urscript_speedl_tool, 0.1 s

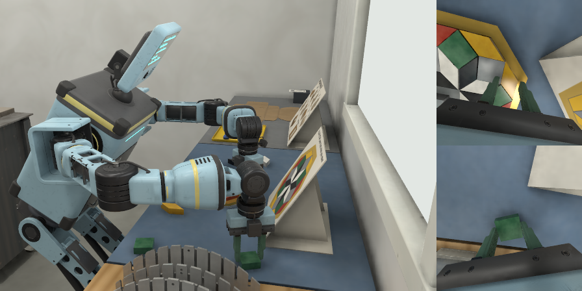R 82 587 871, 0 100 0, 98 0 19, 48. L 102 573 1257, 0 100 0, 56 0 -83, 41. Base. Camera 1464, 0 32 95, 100 -1 0

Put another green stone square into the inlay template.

speedl(in_tool([0.020, -0.006, -0.144, 0.00, 0.00, 0.00]), a=5) # right
rq_move(166) # right
speedl(in_tool([0.007, -0.008, -0.089, 0.00, 0.00, 0.00]), a=5) # left
rq_move(133) # left
set_base([0.000, 0.000, 0.00])
